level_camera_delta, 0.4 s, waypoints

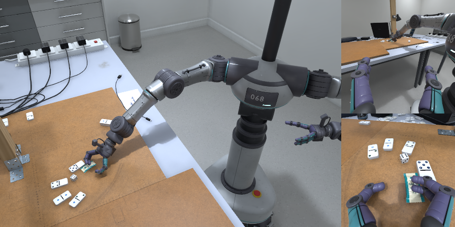R -269 711 568, -58 54 -61, -74 -3 67, 37, tips 0 -25 84, 8 24 85, -8 24 84. L 395 608 635, -100 7 4, 5 9 99, 83, tips 0 50 96, 8 -49 97, -8 -49 97. Camera 726, 0 64 77, 100 1 0

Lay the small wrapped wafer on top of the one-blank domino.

R538503532512500483501t500500500i500500499m500501501 L500500500
